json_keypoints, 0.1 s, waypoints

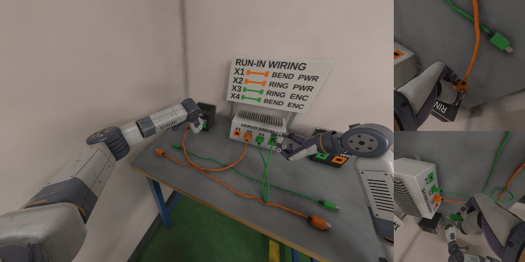R 595 -157 177, 64 76 -11, -9 -6 -99, 5, tips 16 32 125, 16 59 126, 6 45 63, -10 43 56, -22 42 51. L 739 244 65, 67 57 -47, -2 65 76, 8, tips 15 -31 124, 15 -63 125, 7 -45 63, -10 -43 56, -22 -41 51. Base. Head 16 36. Camera 134 24 497, 78 22 -59, 28 -96 0
{"right": {"points": [518.6, -248.2, 189.7, 596.1, -155.8, 189.5, 593.9, -157.4, 164.5], "thumb": [16.1, 31.7, 124.7], "index": [15.6, 58.9, 125.7], "middle": [6.4, 44.8, 62.6], "ring": [-10.2, 43.2, 55.5], "little": [-22.2, 42.1, 50.5]}, "left": {"points": [658.5, 175.5, 121.3, 738.8, 253.3, 75.4, 739.4, 235.2, 54.2], "thumb": [15.4, -31.3, 123.8], "index": [15.2, -63.4, 124.7], "middle": [6.9, -44.8, 62.8], "ring": [-10.0, -43.1, 55.9], "little": [-21.6, -41.5, 50.9]}, "base": [0.0, 0.0, 0.000], "head": [0.281, 0.629]}

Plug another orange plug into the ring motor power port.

{"right": {"points": [519.7, -248.0, 190.5, 596.5, -155.3, 187.6, 594.9, -156.7, 167.7], "thumb": [18.6, 50.7, 118.7], "index": [18.8, 40.3, 118.5], "middle": [6.4, 44.8, 62.8], "ring": [-10.3, 43.4, 55.3], "little": [-21.8, 42.2, 50.6]}, "left": {"points": [656.3, 168.0, 105.8, 739.5, 247.8, 70.8, 739.1, 238.0, 53.4], "thumb": [19.7, -66.7, 106.8], "index": [22.5, -29.1, 107.2], "middle": [6.9, -44.9, 62.8], "ring": [-10.1, -43.4, 55.6], "little": [-20.8, -40.6, 51.5]}, "base": [0.0, -0.2, 0.000]}
